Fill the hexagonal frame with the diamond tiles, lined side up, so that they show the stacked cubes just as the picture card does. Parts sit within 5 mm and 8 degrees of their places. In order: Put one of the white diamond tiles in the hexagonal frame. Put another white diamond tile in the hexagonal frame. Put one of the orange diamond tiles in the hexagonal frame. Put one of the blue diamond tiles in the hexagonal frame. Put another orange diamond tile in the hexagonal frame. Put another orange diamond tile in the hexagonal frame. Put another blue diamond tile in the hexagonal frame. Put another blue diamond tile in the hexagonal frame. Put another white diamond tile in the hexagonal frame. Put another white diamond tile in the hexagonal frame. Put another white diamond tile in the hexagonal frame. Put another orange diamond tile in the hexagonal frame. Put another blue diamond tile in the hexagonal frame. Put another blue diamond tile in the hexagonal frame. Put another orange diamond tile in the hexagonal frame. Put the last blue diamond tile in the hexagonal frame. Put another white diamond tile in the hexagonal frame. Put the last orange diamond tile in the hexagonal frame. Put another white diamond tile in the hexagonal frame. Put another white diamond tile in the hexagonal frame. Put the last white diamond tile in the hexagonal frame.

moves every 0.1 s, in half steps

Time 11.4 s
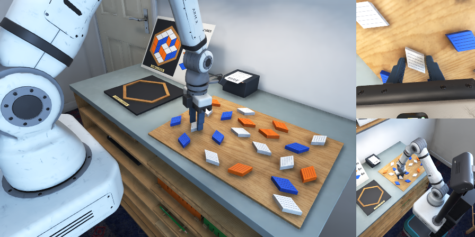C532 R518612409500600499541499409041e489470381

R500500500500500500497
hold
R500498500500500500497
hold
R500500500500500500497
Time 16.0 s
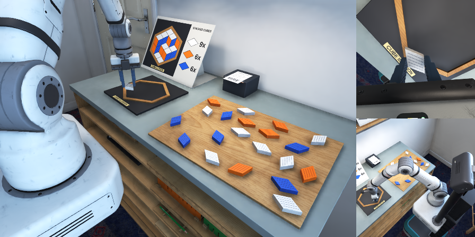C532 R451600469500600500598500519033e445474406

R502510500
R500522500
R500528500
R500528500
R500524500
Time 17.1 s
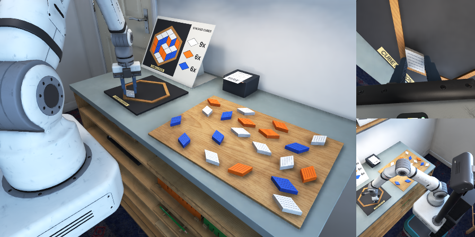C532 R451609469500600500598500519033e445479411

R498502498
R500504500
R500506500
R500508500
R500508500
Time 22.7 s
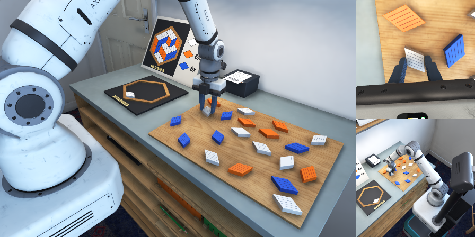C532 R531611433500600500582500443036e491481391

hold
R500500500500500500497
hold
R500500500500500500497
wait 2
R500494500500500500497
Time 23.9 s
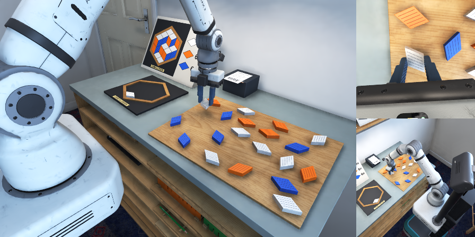C532 R528603435500600500583500445033e488476389

R441466529500484500500
R425478539500480500500
R414490547500478500500
R410496548500476500500
R410498548500472500500
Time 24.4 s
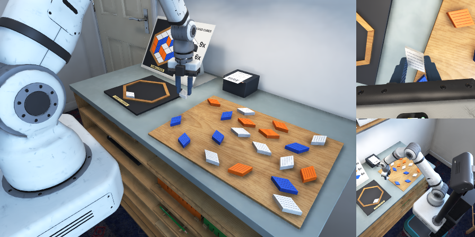C532 R509598445501600500592499460033e475471393

R410498548500472500500
R408498549500472502500
R408498549500470502500
R410500548500470500500
R410500548500472500500
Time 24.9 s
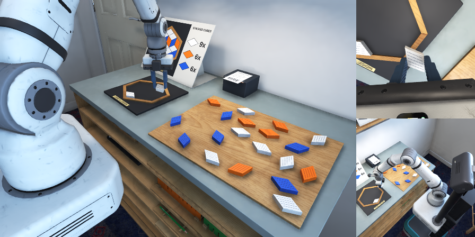C532 R483598460501600499599499489033e462472400

R412500546500474502500
R413500543500474502500
R418500538500476500500
R424500537500480500500
R432502533500484502500
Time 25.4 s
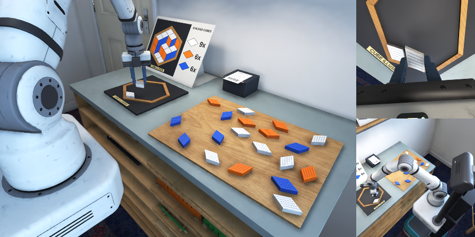C532 R461598471501600499599499511033e450474406

R441504531502488502500
R451508527502490500500
R460512521500492500500
R470516515
R482516510500498502500
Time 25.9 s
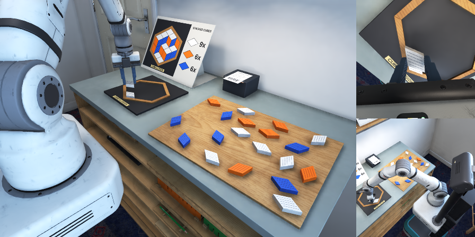C532 R450601478501600500598499518033e444478411

R491514504
R497510503
hold
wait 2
R500502502
R501508504
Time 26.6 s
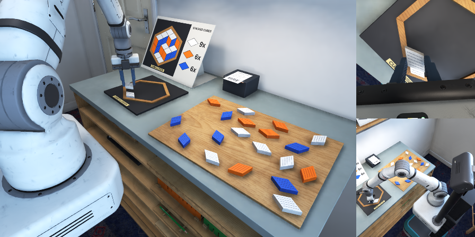C532 R449603478500600500598500518033e443480412

R500514502
R502518500
R502522500
R500522500
R498518498
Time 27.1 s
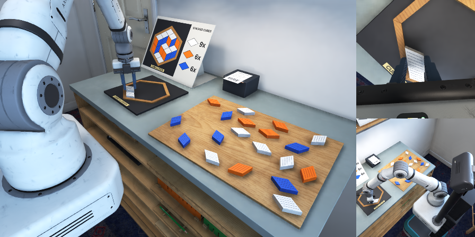C532 R449608479500600500598500518033e444483414

R498512498
R500508498
hold
hold
R500500498
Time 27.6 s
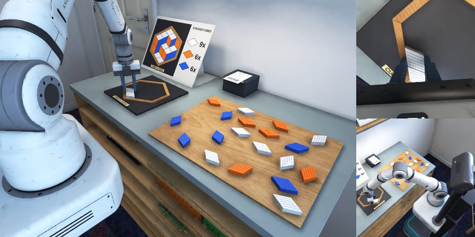C532 R449610478500600500598500518033e444484415

R499500496500498500500
hold
hold
hold
R500500498500500500508
hold
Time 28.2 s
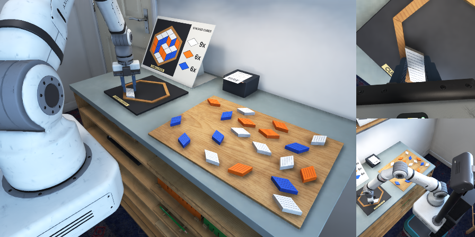C532 R449610478500600500598500519034e444484415

hold
hold
R500500502
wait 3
R500492500
R500484500500500500504
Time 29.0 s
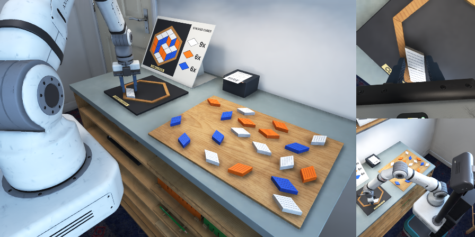C532 R449610478500600500598500519041e444484415

R503472497
R509462496
R531460491
R556468484
R579480477
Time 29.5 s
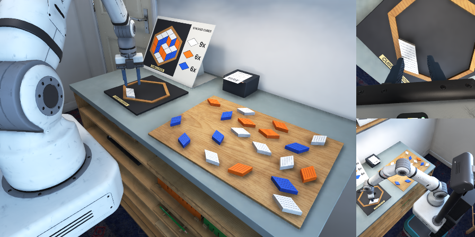C532 R456601476500600500598500519045e447478410

R593490474
R600496472
R602500470500498498500
R602500470
R600500472
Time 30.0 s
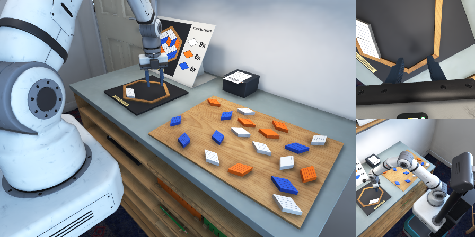C532 R482600468500600500598500520045e461476405

R600500472
R600500472500498500500
R600498472
R602498472
R602500470
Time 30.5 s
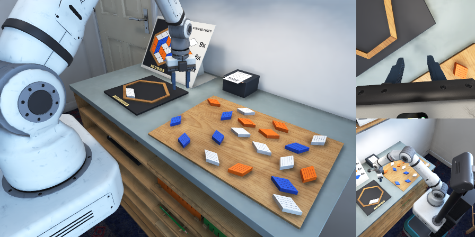C532 R509600460500600500598500521045e475478401

R600502468
R592502472500498498500
R585504475
R575512480
R566518482
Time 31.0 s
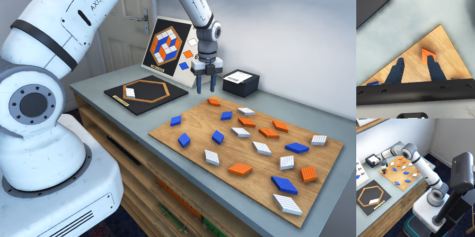C532 R533602453500600500598500522045e488484397

R546528486
R527536490
R511536495
R502528500
R498520500
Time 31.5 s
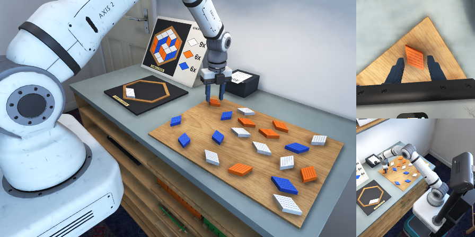C532 R540609450500600500598500522045e494490398

R498512500
R500506500
hold
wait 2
R500500500500500500497
hold
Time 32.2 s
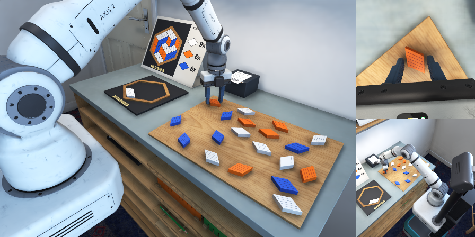C532 R540612450501600500598499522045e494491398

hold
R500498500500500500497
hold
R500500500500500500497
hold
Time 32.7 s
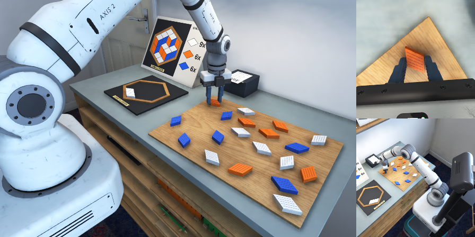C532 R540612450501600500598499522037e494491398

R500500498500500500497
hold
R500498500500500500497
hold
R500500500500500500497
